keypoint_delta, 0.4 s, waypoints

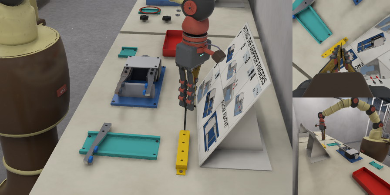R 113 558 937, -4 100 1, 67 2 74, 4. Base. Camera 691, -1 50 86, 100 1 0

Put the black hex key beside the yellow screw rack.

R498516501504500503498500496 B500500500
